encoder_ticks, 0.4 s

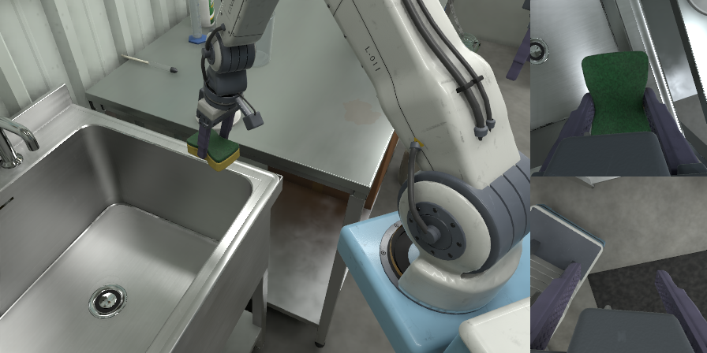R joints 8 8 125 0 47 -35, 596 -231 1157, 0 0 -100, 46 -89 0, 80. L joints 18 42 109 -12 14 24, 731 346 1002, 22 13 -97, 51 -86 0, 49. Torso joints 855. Camera 93 471 1571, 65 -24 -72, -33 -94 2
2141,2144,3470,2047,2577,1646,80,2255,2526,3292,1910,2211,2317,49,855

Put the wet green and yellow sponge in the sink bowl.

2141,2144,3470,2046,2577,1647,80,2421,2576,3202,2002,2246,2137,48,855
